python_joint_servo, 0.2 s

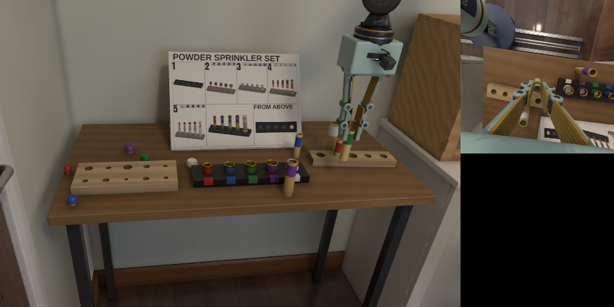R joints 34 22 121 0 38 56, 535 -333 953, 0 0 -100, 100 0 0, 22. Torso joints 20. Base. Camera 1029 509 1368, -18 -86 -48, -98 17 6
arm.servo_j([0.585, 0.378, 2.105, 0.006, 0.658, 0.983])
arm.gripper.move(0.022)
torso.move(0.020)
base.move(0.000, 0.000, 0.000)

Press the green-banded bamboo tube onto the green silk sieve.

arm.servo_j([0.583, 0.377, 2.101, -0.003, 0.666, 0.991])
arm.gripper.move(0.000)
